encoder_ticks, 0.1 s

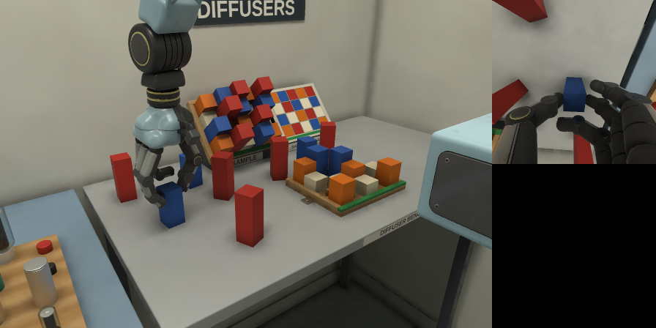R joints -30 47 -7 105 12 25 -81, 670 280 948, 6 2 -100, -10 99 2, 35, tips 0 -29 176, 30 37 178, 0 29 179, -30 -17 149. Torso joints 655. Base. Camera 22 512 1286, 77 -50 -40, -55 -83 -2
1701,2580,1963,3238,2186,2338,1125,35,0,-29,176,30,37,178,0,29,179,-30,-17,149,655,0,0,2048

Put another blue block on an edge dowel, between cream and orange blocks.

1702,2579,1963,3238,2185,2339,1125,20,0,-18,173,30,36,178,0,15,175,-30,-18,149,655,0,0,2048
